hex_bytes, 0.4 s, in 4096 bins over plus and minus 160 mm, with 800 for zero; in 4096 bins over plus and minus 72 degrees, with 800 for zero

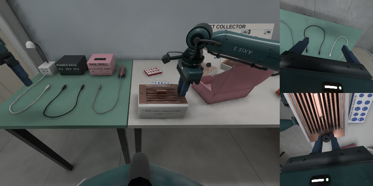R 173 306 355, 0 100 1, -3 -1 100, 26. L -433 223 302, 0 100 0, -100 0 0, 110. Base. Head 0 42. Camera 399, 0 67 74, 100 0 0

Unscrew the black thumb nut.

800800800800801795CB2800800800800800800000800800800800800
